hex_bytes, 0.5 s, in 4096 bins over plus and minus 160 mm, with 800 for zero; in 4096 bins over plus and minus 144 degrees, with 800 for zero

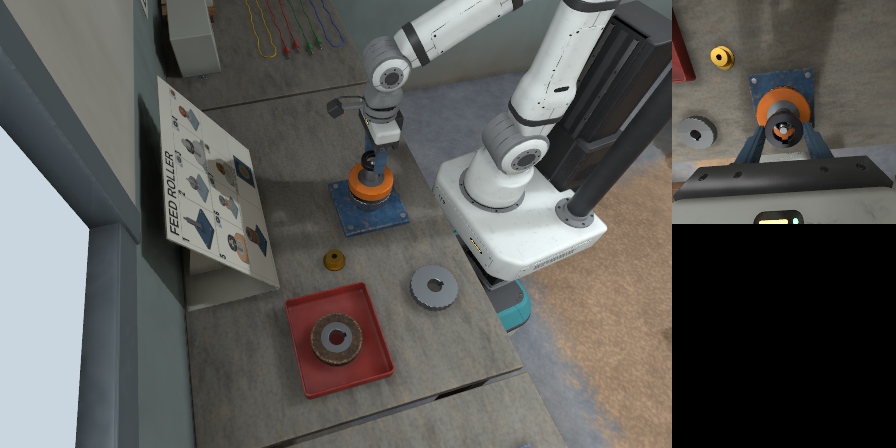R 88 642 615, 0 100 0, -26 0 97, 53. Base. Camera 806, 1 82 57, 100 -1 0

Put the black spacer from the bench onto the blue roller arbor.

8087FE848800800800A2E800800800
